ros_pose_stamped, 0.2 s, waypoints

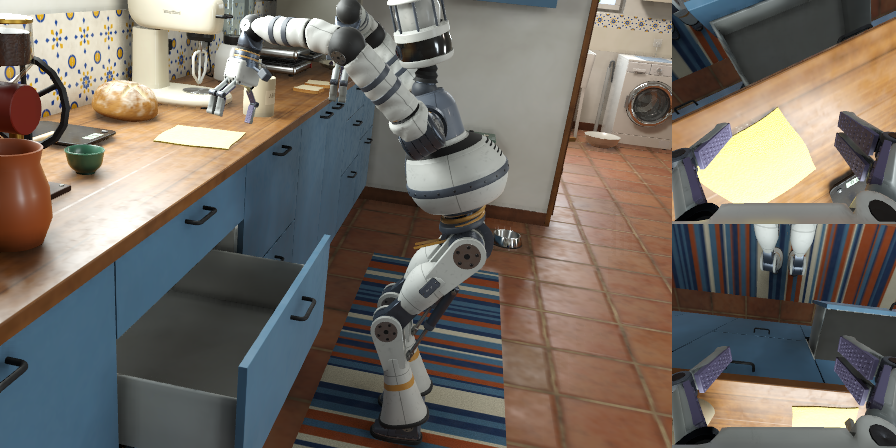R 292 41 1044, 2 -2 -100, -10 99 -2, 120. L 519 277 995, 12 25 -96, 37 89 27, 120. Camera -55 1882 1363, 16 -92 -35, -97 -20 9
right_pose: {position: {x: 0.2922, y: 0.0411, z: 1.0443}, orientation: {x: -0.052, y: 0.999, z: -0.010, w: 0.010}}
right_gripper: {position: 0.1199}
left_pose: {position: {x: 0.5194, y: 0.2768, z: 0.9953}, orientation: {x: 0.194, y: 0.971, z: 0.135, w: 0.033}}
left_gripper: {position: 0.1200}

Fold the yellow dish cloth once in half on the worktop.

right_pose: {position: {x: 0.3116, y: 0.0459, z: 1.0363}, orientation: {x: -0.126, y: 0.991, z: -0.023, w: 0.027}}
right_gripper: {position: 0.1200}
left_pose: {position: {x: 0.5173, y: 0.2773, z: 0.9893}, orientation: {x: 0.248, y: 0.957, z: 0.140, w: 0.046}}
